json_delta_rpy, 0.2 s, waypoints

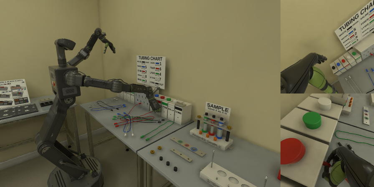R 650 -480 895, 39 38 -84, -2 -91 -42, 2, tips 18 34 106, 18 56 108, 7 45 63, -11 44 55, -22 42 51. L 519 104 1407, 0 0 -100, -100 0 0, 96, tips 15 12 123, 21 -106 124, 4 -106 125, -13 -107 122, -28 -104 102. Base. Camera -272 -1408 1445, 59 75 -28, 78 -62 -1

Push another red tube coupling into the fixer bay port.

{"right": {"position": {"x": 2.1, "y": -0.4, "z": 1.2}, "rotation": {"roll": 0.1, "pitch": 0.1, "yaw": -0.1}, "grip": 0.00, "thumb": {"thumb_x": 1.0, "thumb_y": 5.0, "thumb_z": -2.0}, "index": {"index_x": 1.0, "index_y": -4.0, "index_z": -2.0}, "middle": {"middle_x": 0.0, "middle_y": 0.0, "middle_z": 0.1}, "ring": {"ring_x": -0.2, "ring_y": 0.2, "ring_z": -0.5}, "little": {"little_x": 0.6, "little_y": 0.0, "little_z": 0.4}}, "left": {"position": {"x": -0.9, "y": 0.2, "z": 0.4}}, "base": {"forward": -0.2, "left": 0.0, "turn_left": 0.0}}
